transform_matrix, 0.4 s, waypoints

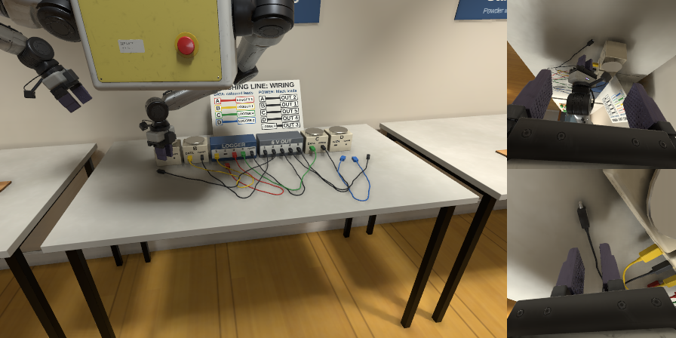R 260 146 820, 0 0 -100, 92 -40 1, 24. L 223 384 1029, 8 -46 -88, 99 17 0, 94. Base. Camera -706 -210 1270, 88 3 -47, 2 -100 -2
right matrix: 0.401 0.916 0.004 0.260 0.916 -0.401 -0.003 0.146 -0.001 0.005 -1.000 0.820; gripper: 0.024
left matrix: -0.149 0.985 0.082 0.223 0.870 0.170 -0.463 0.384 -0.470 0.002 -0.883 1.029; gripper: 0.094
base: 0.000 0.000 0.000

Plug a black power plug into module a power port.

right matrix: 0.388 0.921 0.002 0.260 0.921 -0.388 -0.003 0.161 -0.002 0.003 -1.000 0.759; gripper: 0.023
left matrix: -0.149 0.985 0.082 0.223 0.870 0.170 -0.464 0.384 -0.471 0.002 -0.882 1.029
